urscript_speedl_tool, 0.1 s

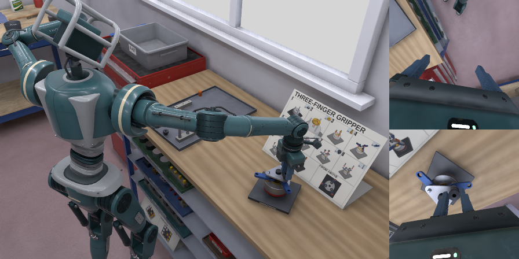R 319 886 922, 0 100 0, 26 0 -97, 27. L -494 736 1478, 0 100 0, -100 0 4, 110. Base. Camera 1023, -1 60 80, 100 1 0

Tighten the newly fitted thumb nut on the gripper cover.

speedl(in_tool([0.000, 0.000, 0.000, 0.00, -0.02, 1.50]), a=5) # right
rq_move(202) # right
speedl(in_tool([0.000, 0.000, 0.000, 0.00, 0.00, 0.00]), a=5) # left
rq_move(0) # left
set_base([0.000, 0.000, 0.00])
